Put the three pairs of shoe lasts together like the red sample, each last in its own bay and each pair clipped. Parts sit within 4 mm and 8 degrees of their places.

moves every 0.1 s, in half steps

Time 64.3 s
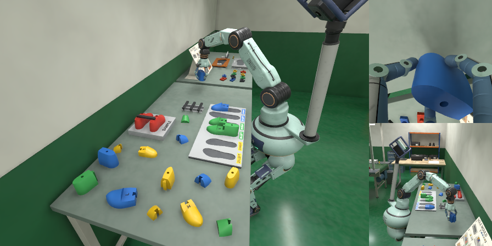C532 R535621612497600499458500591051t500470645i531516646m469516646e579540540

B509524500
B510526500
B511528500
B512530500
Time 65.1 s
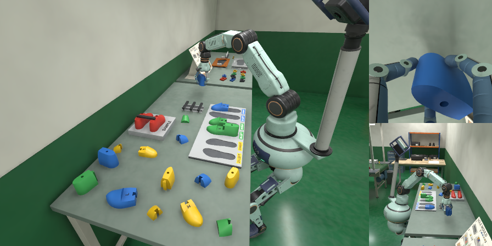C532 R534621585497600499458500591051t500470645i531516646m469517646e578540512

B514537500
B514537500
B515539500
B515539500
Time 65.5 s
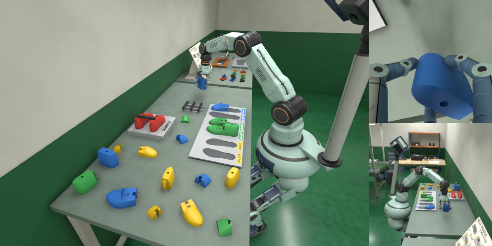C532 R533621567497600499458500591051t500470645i531516646m469517646e578540494

B515539500
B515539500
B515540500
B515540500
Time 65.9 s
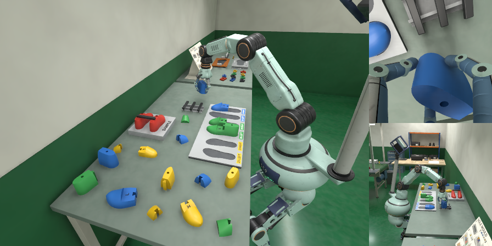C532 R532621549497600499458500591051t500470645i531516646m469517646e577540476

B515539500
B515538500
B514538500
B514536500
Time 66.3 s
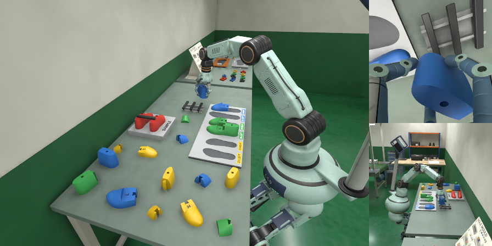C532 R531621530497600499458500591051t500470645i531516646m469517646e576540457

B514535499
B513534499
B512533500
B512531500
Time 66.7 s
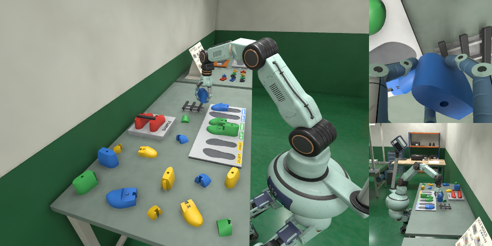C532 R531621514497600499458500591051t500470645i531516646m469517646e575540441

B511530500
B511528500
Rt500507498i479494493m520495493 B510526500
B509523500
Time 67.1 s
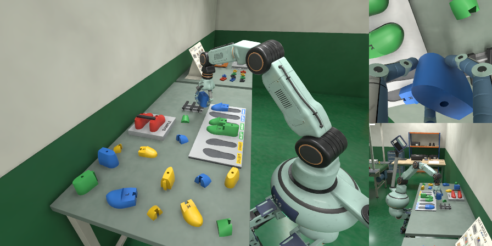C532 R530621501497600499458500591051t500470645i531516646m469517646e575540428

B508521500
Ri480494493 B507519500
B506516500
B505514500
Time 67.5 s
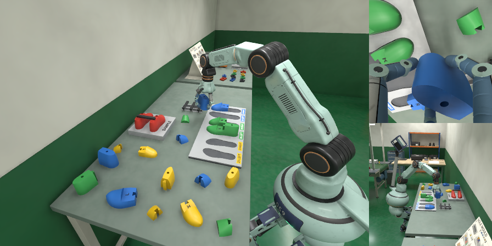C532 R530621492497600499458500591051t500470645i531517646m469517646e574540419

B504511500
B503509500
B502506500
B502503500
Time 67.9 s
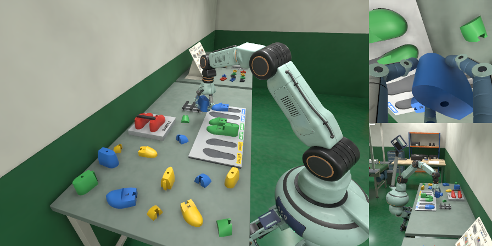C532 R530621488497600499458500591051t500470645i531517646m469517646e574540415

hold
hold
hold
Ri479494493
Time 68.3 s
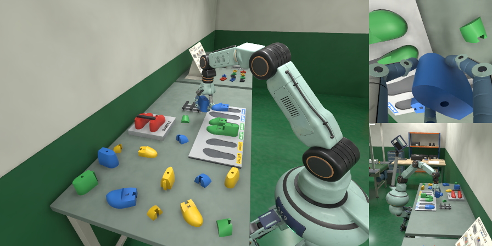C532 R529621487497600499458500591051t500470645i531517646m469517646e574540415

hold
hold
R515498507500492500500m521495493
R534500517500484500500
R561502533500470500500
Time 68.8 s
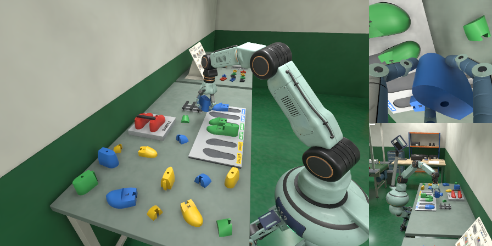C532 R533622489497600499453500588051t500470645i531517646m469517646e575540415

R584502545500458500500t500506498
R599502556502450500500
R603502557502446500500
R608502559500444500500
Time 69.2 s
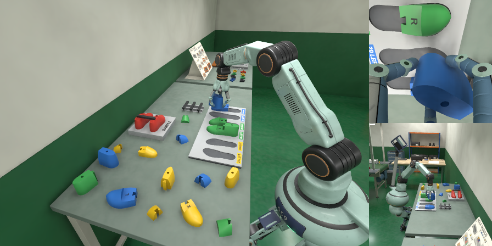C532 R553622500498600498424499565051t500470645i531517646m469517646e583540422

R608502561500444500500
R604502559502446500500
R599506554502450500500
R578514541500460500500
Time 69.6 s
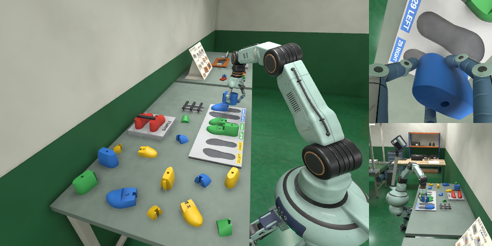C532 R577623513498600498405499530051t500470645i531517646m469517646e593544431

R551524530500472500500
R527532516502484500500
R512532505
R504518502
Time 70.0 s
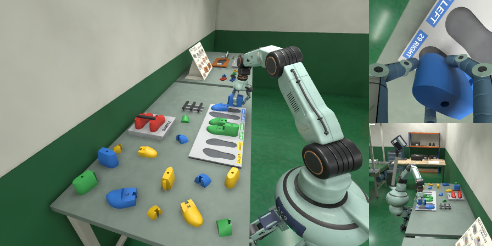C532 R584630517498600497401498516051t500470645i531517646m469517646e596547435

hold
R498498500500500500500
hold
Rm521494493
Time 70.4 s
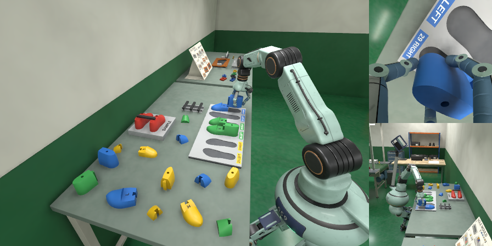C532 R584631517498600497401499516051t500470645i531517646m469517646e596547435

R500500500
hold
R500502500500500498500
R500502500
R500504500498502498500
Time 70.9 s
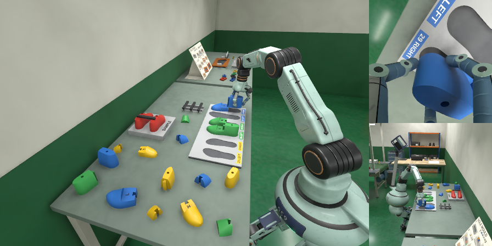C532 R584631517499600497401500517051t500470645i531517646m469517646e596547436

R500506500t500505499
R500506500500500500500
R500504500i479495493
R500504500
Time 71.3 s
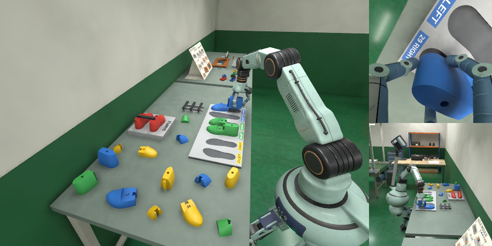C532 R585633517500600497401500517051t500470646i531517646m469517646e595548436

R500506500
R500508500
R500510500
R498510500
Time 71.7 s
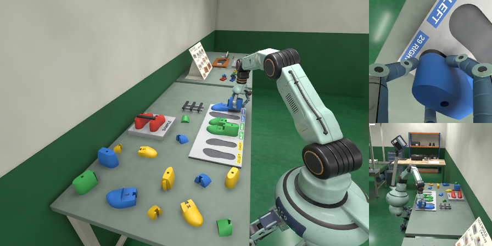C532 R584635517500600497401500517051t500470646i531517646m469517646e595549437

R498508500
R500508500
R500510498
R500510500
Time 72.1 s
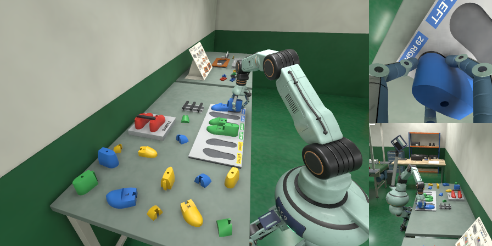C532 R584637517500600497401500517051t500470646i531517646m469517646e595550437

R500508500
R500508500
R500508500
R500508500
